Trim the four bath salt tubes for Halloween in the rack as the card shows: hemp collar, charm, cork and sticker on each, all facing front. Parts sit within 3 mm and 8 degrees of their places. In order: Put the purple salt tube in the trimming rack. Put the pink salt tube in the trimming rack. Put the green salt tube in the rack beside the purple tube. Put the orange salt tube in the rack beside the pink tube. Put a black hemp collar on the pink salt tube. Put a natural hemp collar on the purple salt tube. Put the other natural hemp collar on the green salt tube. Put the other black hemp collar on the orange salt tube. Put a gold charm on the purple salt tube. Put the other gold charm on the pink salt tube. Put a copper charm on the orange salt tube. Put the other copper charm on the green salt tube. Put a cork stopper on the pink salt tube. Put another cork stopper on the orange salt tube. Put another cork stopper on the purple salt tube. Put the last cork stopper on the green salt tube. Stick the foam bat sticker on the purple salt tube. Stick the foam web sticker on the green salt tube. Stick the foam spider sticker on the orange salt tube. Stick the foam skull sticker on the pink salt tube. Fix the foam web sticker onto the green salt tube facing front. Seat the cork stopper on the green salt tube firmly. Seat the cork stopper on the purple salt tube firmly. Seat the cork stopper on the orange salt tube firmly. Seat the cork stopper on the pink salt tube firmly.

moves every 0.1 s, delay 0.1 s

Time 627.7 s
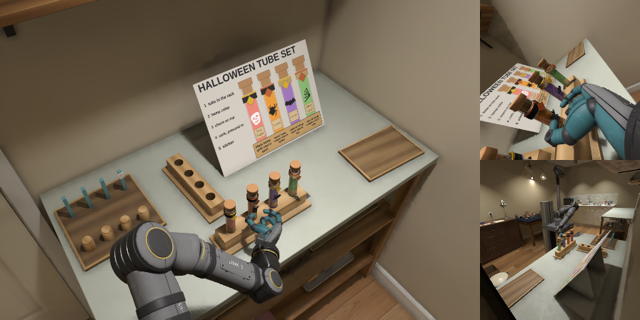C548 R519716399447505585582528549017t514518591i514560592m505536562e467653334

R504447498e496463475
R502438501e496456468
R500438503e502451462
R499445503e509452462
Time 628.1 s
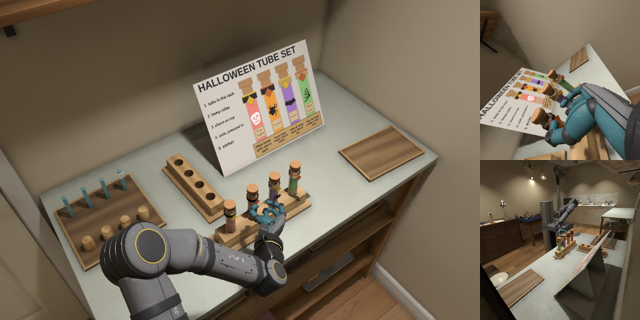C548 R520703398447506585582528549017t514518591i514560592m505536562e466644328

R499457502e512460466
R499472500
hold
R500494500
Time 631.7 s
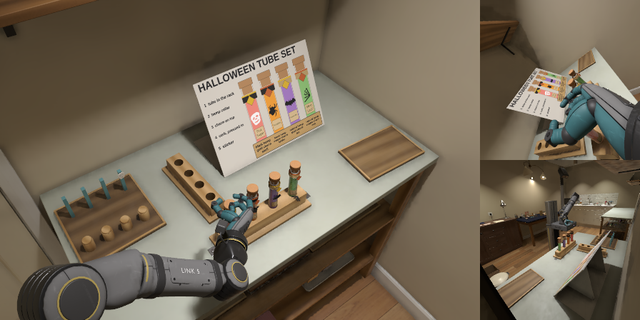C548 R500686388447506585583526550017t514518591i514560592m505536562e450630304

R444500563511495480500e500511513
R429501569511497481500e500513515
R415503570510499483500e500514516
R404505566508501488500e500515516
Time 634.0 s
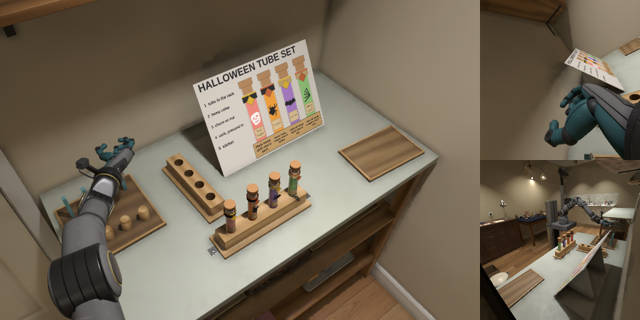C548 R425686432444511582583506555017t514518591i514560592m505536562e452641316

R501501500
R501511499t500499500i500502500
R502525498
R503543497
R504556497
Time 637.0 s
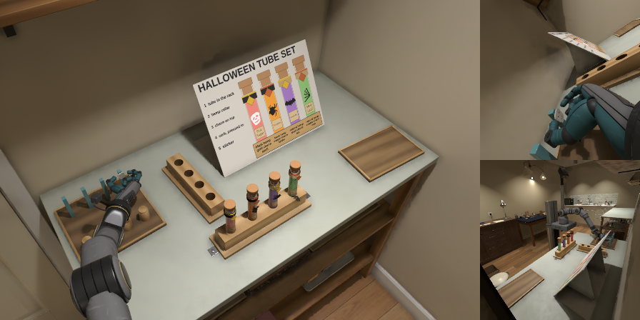C548 R422722436444511582583506555019t514517591i514562592m505536562e448669326

hold
Rt500503500i500497500
Rt501505500i501495500
Ri501495500
Ri500495500
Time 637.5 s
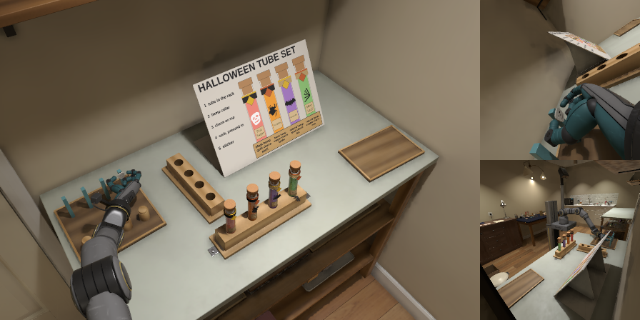C548 R422722436444511582583506555016t514519591i514560592m505536562e448669326

Ri500495500
Rt500501500i501495500
Rt500502500i501494500
Rt500503500i500499500
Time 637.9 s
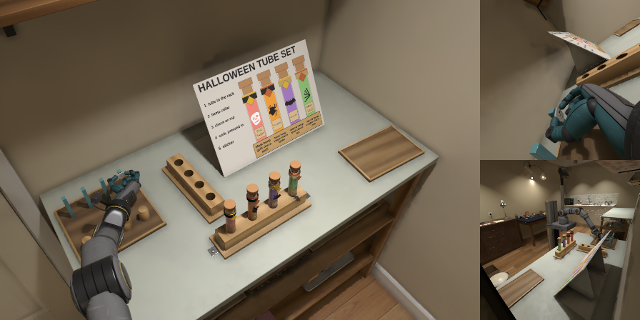C548 R422722436444511582583506555010t515523591i515554592m505536562e448669326

Rt500504499
Rt500499499i500498499
Rt500500499i501495498m500500498
hold
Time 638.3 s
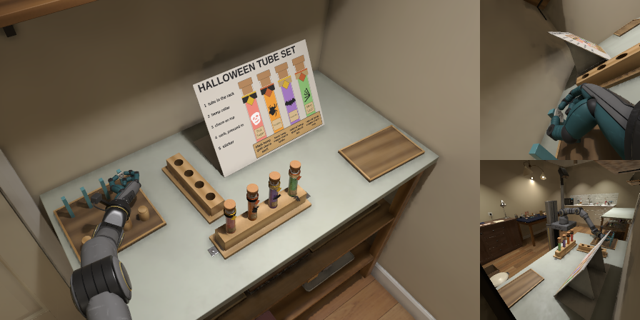C548 R422722436444511582583506555007t515525591i515553592m505536562e448669326

R501500500m500500497
Rt500502499
R502500499m500500498
R502500498m500500498
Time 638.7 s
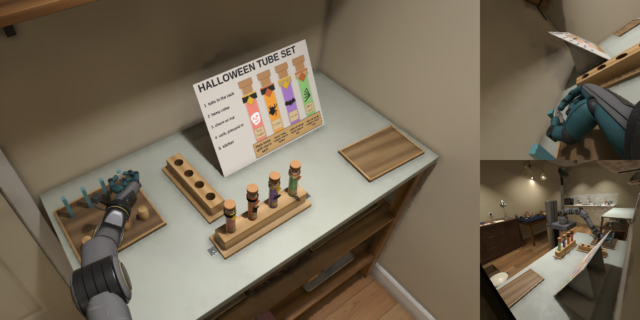C548 R422722436444511582583506555008t515523591i515551592m505536560e448669326

R503500497
R503499497
R504499496
hold
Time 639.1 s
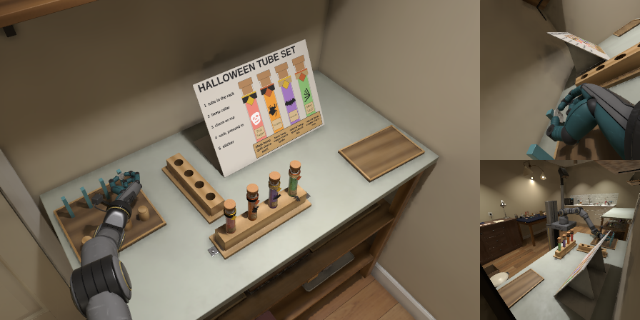C548 R423723435444511582583506555007t515524591i515551592m505536558e448668326

hold
hold
hold
R502498497
R504497494
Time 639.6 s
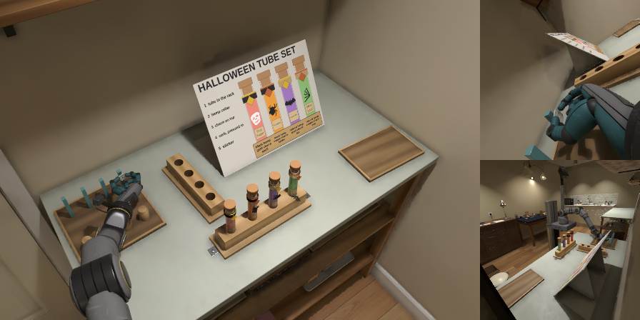C548 R423722434444511582583506555007t515524591i515551592m505536558e448667326

R507495491
R510494488
R513493484501501500500
R517493480
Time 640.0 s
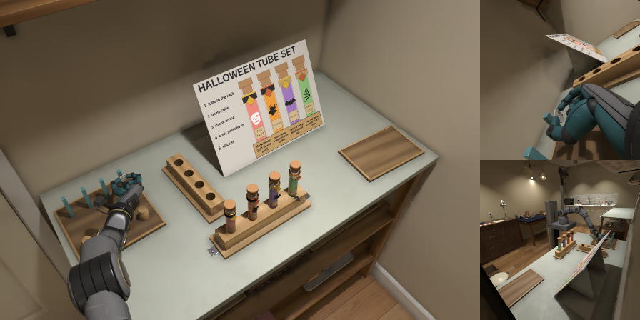C548 R425722432444511582583506555007t515524591i515551592m505536558e448664325

R522493476
R526494475501501501500
R529494474501502501500
R530495473
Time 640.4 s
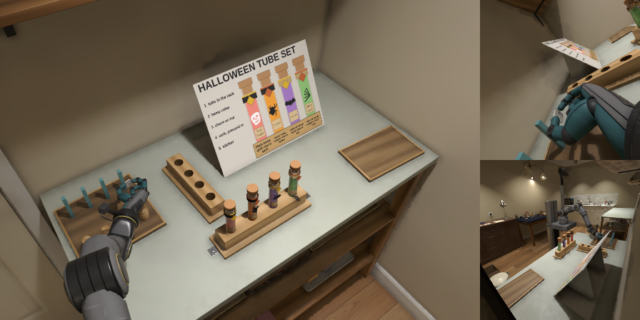C548 R431719426445510583584505555007t515524591i515551592m505536558e450657324

R531495473501502500500
R532495472
R532496474501502501500
R531496474
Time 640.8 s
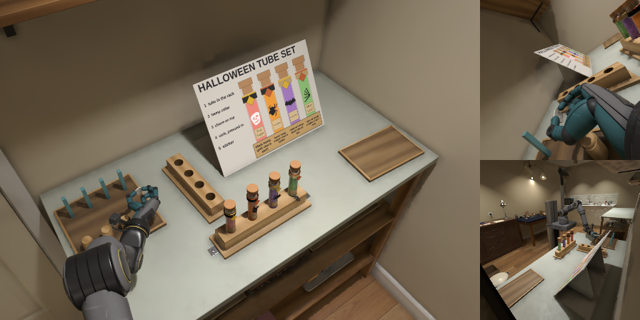C548 R440718417447509584585505553007t515524591i515551592m505536558e452650322

R529498474501501501500
R529498474501501501500
R531498474e505489495
R532497475501502501500e506490496
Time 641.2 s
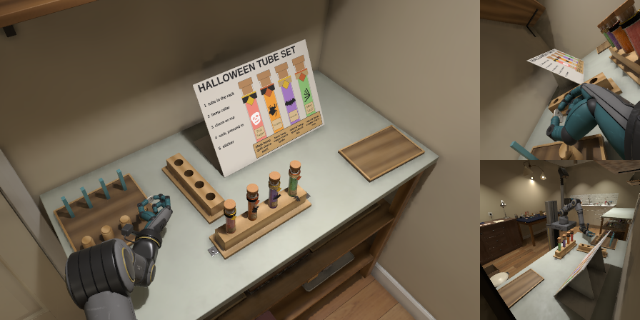C548 R449717409448508585585506552007t515524591i515551592m505536558e455645321

R532496476
R532497477502502500500
R532497477
R533498478501501500500
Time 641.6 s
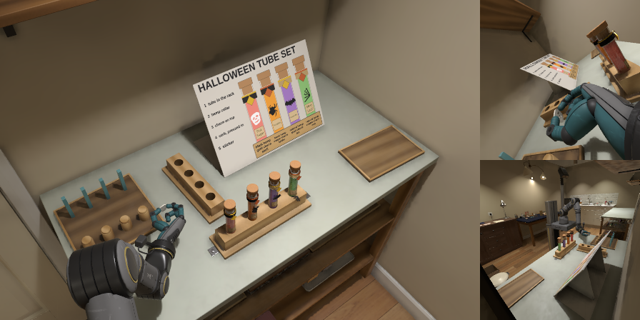C548 R459716402449507586586506551007t515524591i515551592m505536558e457642319

R533499478501501501500
R533499478501502501500
R533499479
R533497479501502501500
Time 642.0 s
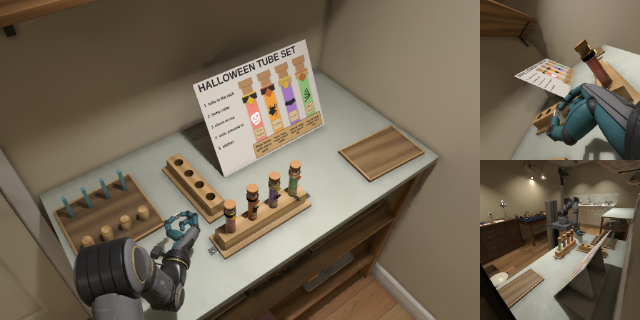C548 R469716395450505586587505550007t515524591i515551592m505536558e460640319

R535497481
R535497482501501501500
R537499484501501501500
R537500485501501501500
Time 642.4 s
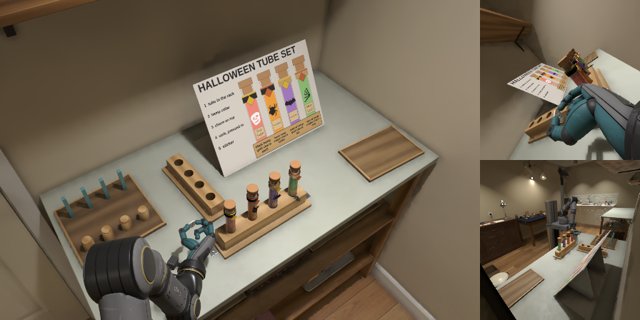C548 R479715389452504587587506548007t515524591i515551592m505536558e464639320

R537500487501502501500
R535500488
R536499490501502500500
R537499492
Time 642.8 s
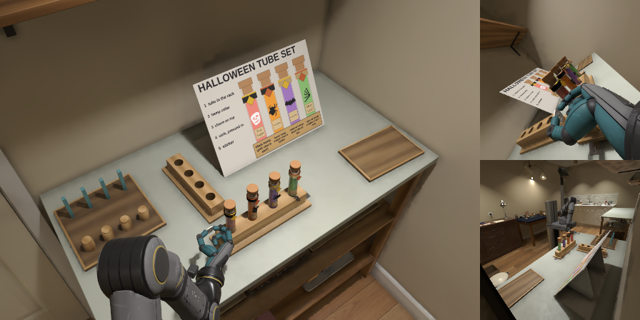C548 R489715385453503588588506547007t515524591i515551592m505536558e469640321

R538499495502502500500e514508506
R537501500e513510507
R529502506
R519503512
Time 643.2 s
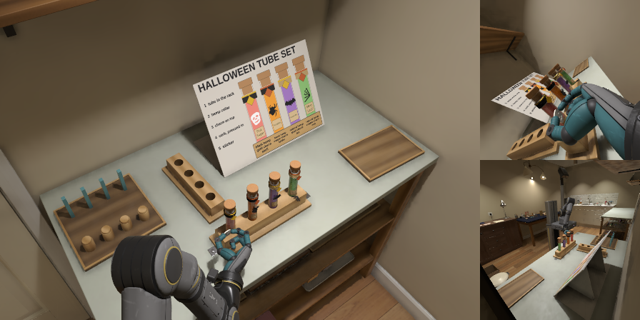C548 R501715383454502589589506546007t515524591i515551592m505536558e474642323

R509502511500501501500
hold
hold
hold
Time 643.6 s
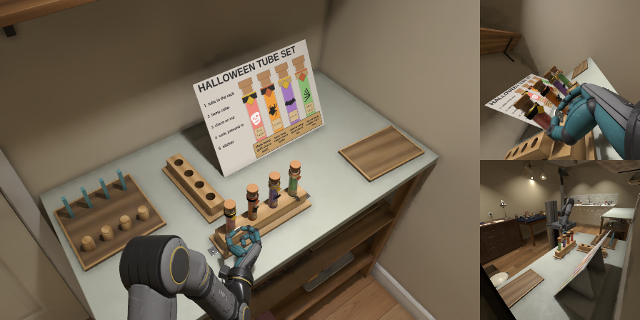C548 R506716386455501589589506545007t515524591i515551592m505536558e475644324

R500500501
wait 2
R499501502499499499500
R499501505499499498500
R498502507498499497500
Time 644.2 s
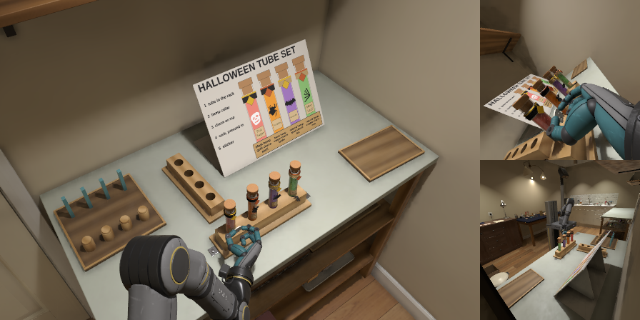C548 R506716386455501589589506545007t515524591i515551592m505536558e475644324

R498502508498499496500
R498502507498499497500
R497501507
R496501507
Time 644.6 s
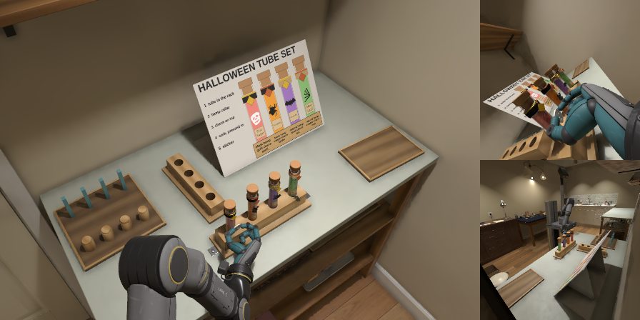C548 R506716388454504589589504546007t515524591i515551592m505536558e475644324

R495501507
R495501507
R496501506
R496501505
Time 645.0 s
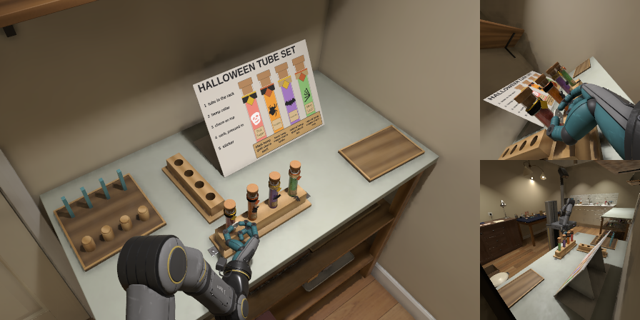C548 R505717390454505588589504546007t515524591i515551592m505536558e474645324

R496501503
R497500503
R497500503
hold
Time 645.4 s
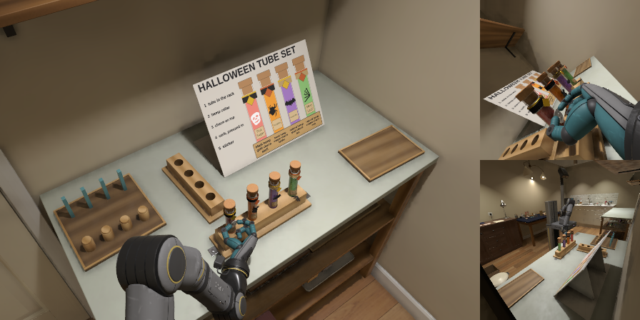C548 R504717391454505589589504546007t515524591i515551592m505536558e474645324

R498500503
R498500502
R498500502
hold
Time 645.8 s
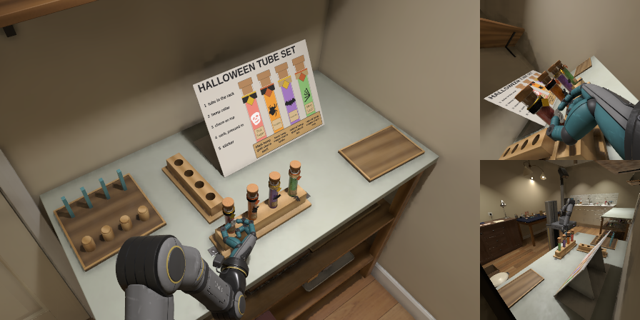C548 R503717392454505589589504546007t515524590i515551592m505536558e474645324

R500500501
R500500500
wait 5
R499501502
R498501503
R497501505
R496501505
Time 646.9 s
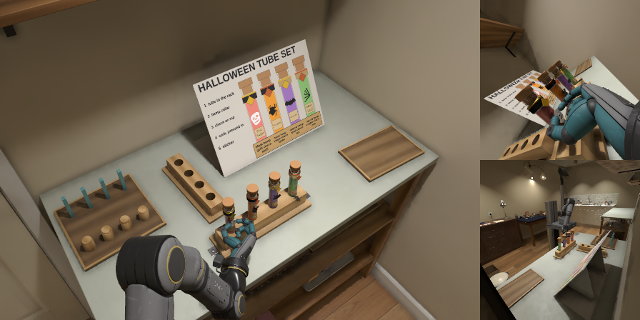C548 R503717392454505589589504546007t515524590i515552592m505536558e474645324

hold
hold
hold
Rt498501500
hold
hold
R497501505
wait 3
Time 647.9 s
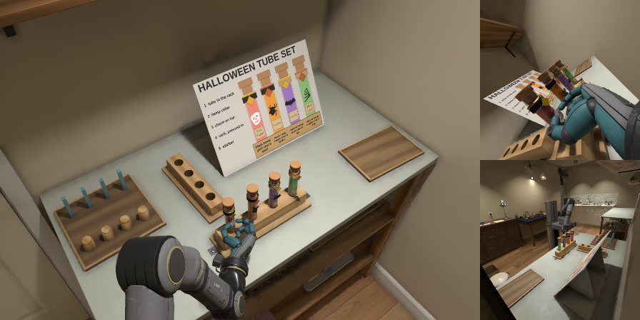C548 R503717392454505589589504546007t515525590i515552591m505536558e474645324

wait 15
R497500504
hold
hold
R496500505
hold
R497500505
hold
hold
hold
hold
hold
hold
hold
hold
hold
hold
hold
hold
hold
R497500504
R497500503
hold
R498500503
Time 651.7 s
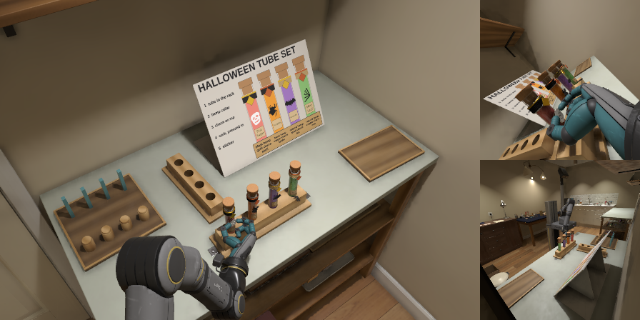C548 R503717392454505589589504546007t515525590i515552591m505536558e474645324

R498500502
hold
hold
R498500503
hold
hold
R499500501
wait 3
R500500501
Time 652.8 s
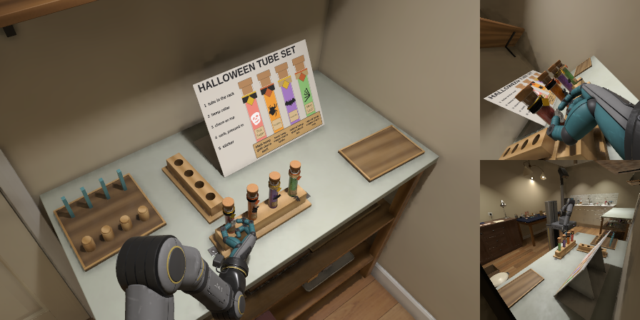C548 R503717392454505589589504546007t515525590i515552592m505536558e474645324

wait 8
Rt499500500i500498499
Rt500499500i500501500
hold
Rt500498500i500502500
hold
R500500500
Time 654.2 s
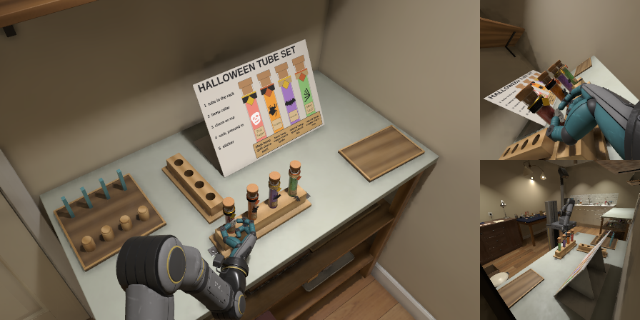C548 R503717392454505588589504546008t515524590i515553592m505536558e474645324

Rt500501500i500502500m500500501
Rm500500503
Rm500500504
hold
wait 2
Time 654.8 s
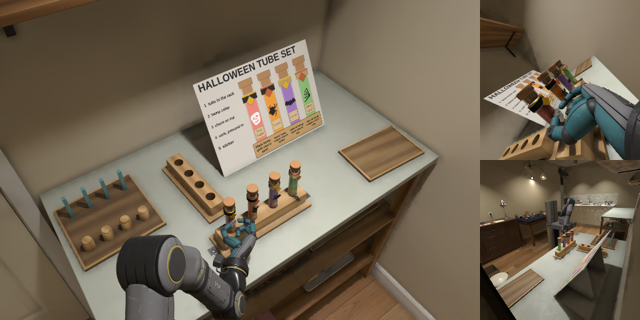C548 R503717392454505589589504546010t515524590i515555592m505536562e474645324

hold
R500498500m500500501
R500497500
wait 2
R499499501
hold
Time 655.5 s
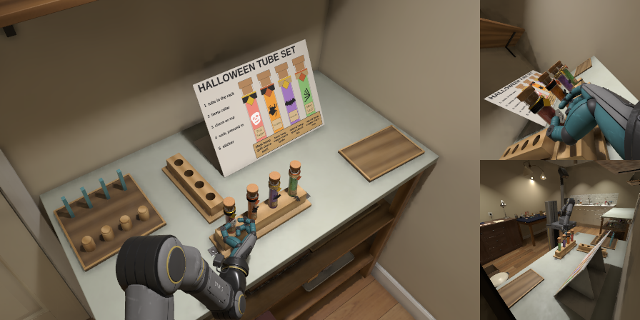C548 R503716392454505589589504546010t515524590i515555592m505536562e474644324

hold
Rt499499500
R500500500t499494501i499506499
hold
Ri499505500
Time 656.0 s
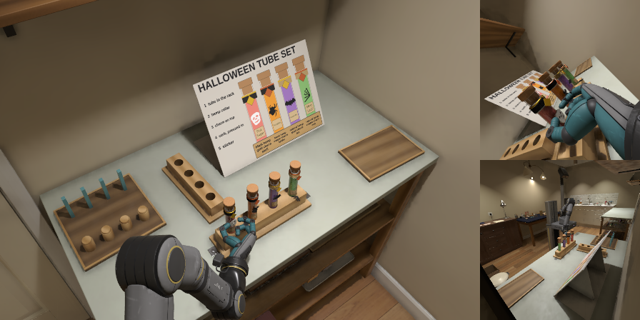C548 R503716392454505588589504546014t514521591i515558591m505536562e474644324

Rt500498500
R499500501
hold
hold
R500499498
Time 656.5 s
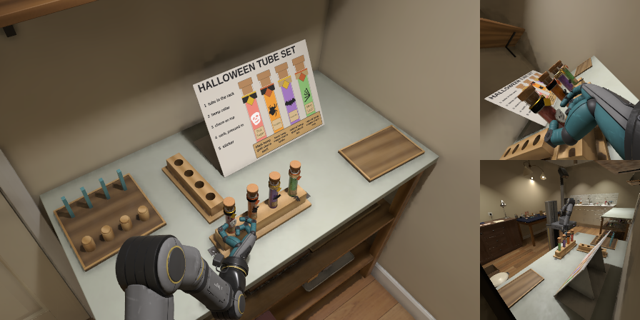C548 R503717392454505589589504546019t514518591i514561592m505536562e474644324

R502498495
R504496492
R505496491
R505497492
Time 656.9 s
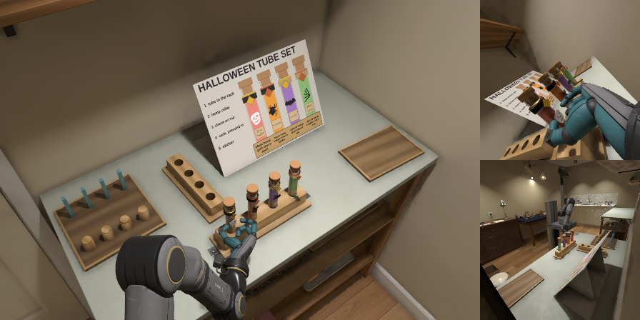C548 R503716391454505588589504546019t514518591i514561592m505536562e474644324

R503498494
hold
hold
hold
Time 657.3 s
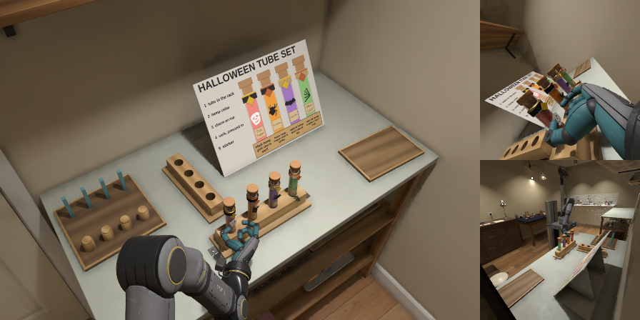C548 R504715389454505589589504546019t514518591i514561592m505536562e475643323

hold
hold
hold
R500501500
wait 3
R501500499
R505498490t499494500i499506500
R509497480499499500500t499490502i499511502
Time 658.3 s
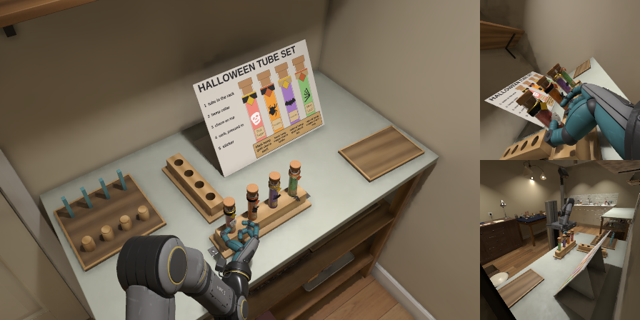C548 R504716389454505589589504546019t514518591i514561592m505536562e475643323

R510497471498496499500
R507498467497492498500t499494502
R498501467496487497500i500502501
R490503467494482496500
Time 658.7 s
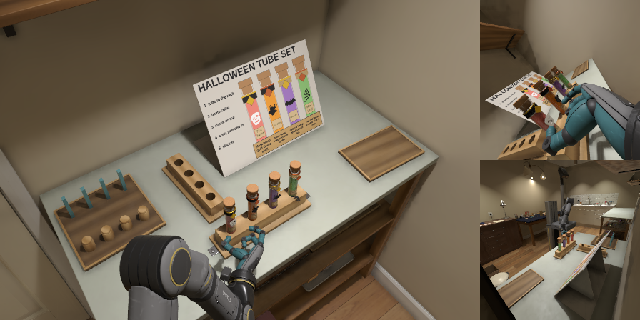C548 R507715383452506588588504548032t513509592i513571594m505536562e477642323

R484505468493479496500t500499500
R481506469492477495500e500504502
R480505470492477495500e498504502
R481503471492477495500e496503502
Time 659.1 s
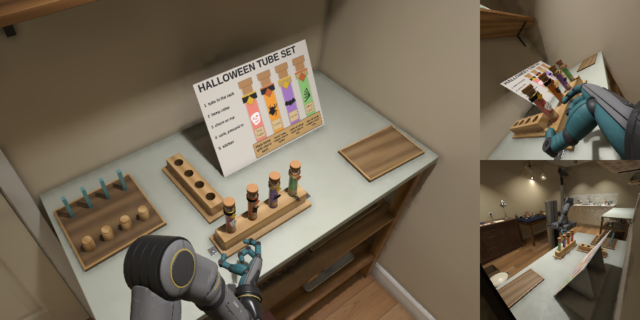C548 R504716373438513578579504562035t513507593i513572594m505536563e478642322

R483502474493480496500e496503502
R486502479495483497500
R491502486
R495501492498494499500
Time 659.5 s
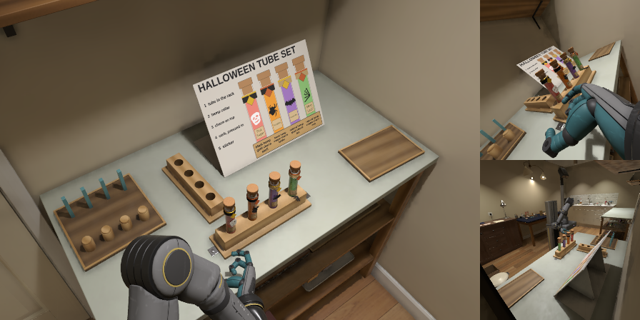C548 R498717364423522560563506578035t513507593i513572594m505536563e477642323

R498500497
hold
hold
hold
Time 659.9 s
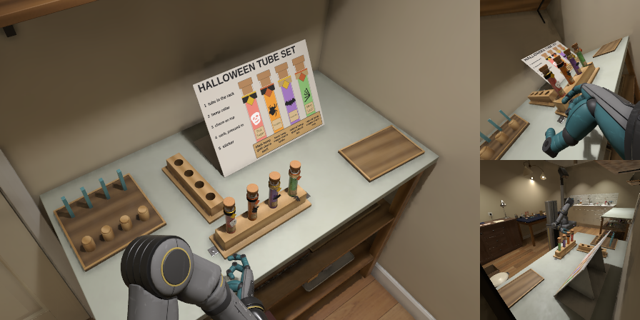C548 R496718361420524554557507582035t513507593i513572594m505536563e476643323

B500497500
B500489500
B500476500
B500462500
B500450500
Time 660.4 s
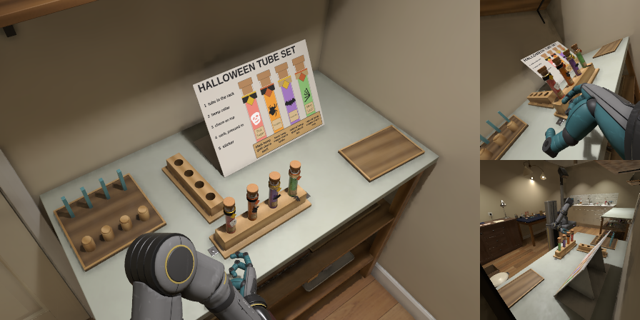C548 R499718363420525554557506582035t513507593i513572594m505536563e480643326

B500441500
B499435500
B499431500
B499430499
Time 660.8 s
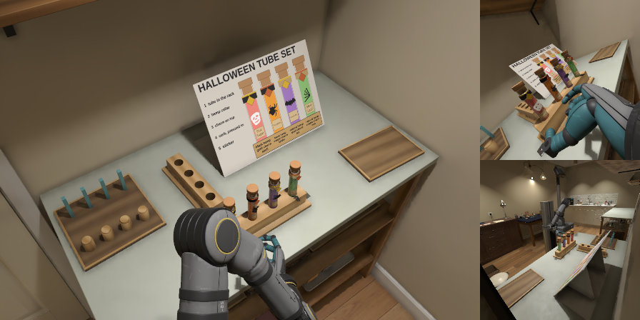C548 R517718376420524554557507582035t513507593i513572594m505536563e498643338

B500431499
B500436500
B500443500
B500454500
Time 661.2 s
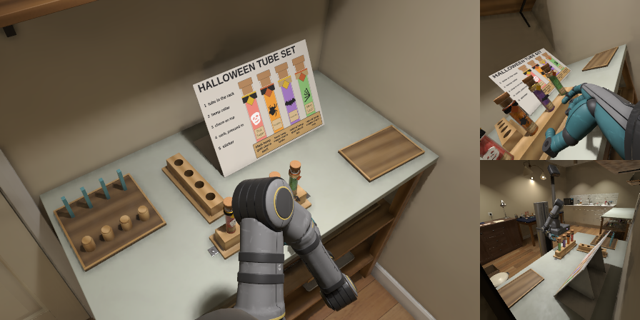C548 R540718391420524554557507582035t513507593i513572594m505536563e520643354

B500465500
B500478500
hold
hold
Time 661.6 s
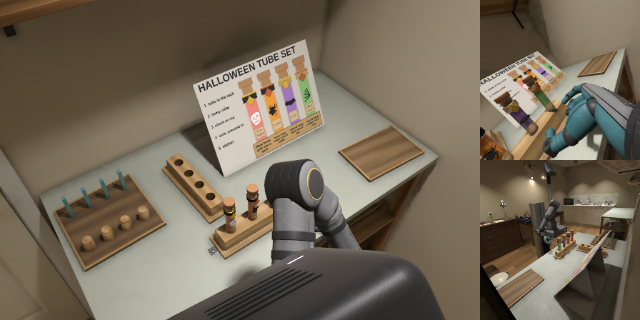C548 R552718400420524554557507582035t513507593i513572594m505536563e532643362

hold
hold
hold
R493502506t500497504i500503504
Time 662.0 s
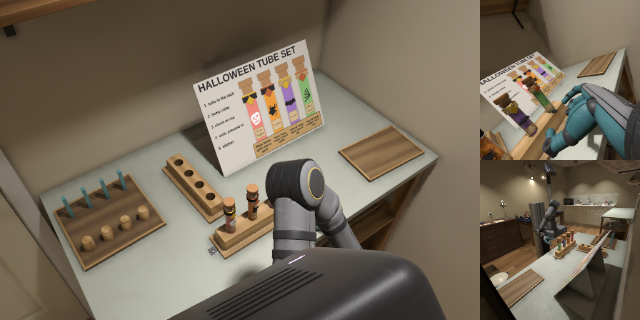C548 R552718400420524554557507582035t513507593i513572594m505536563e533643363

R485505512t500493509i500509510
R479509517t500489511i500510511
R477511518t501491508
R477512518t501494503i500502502
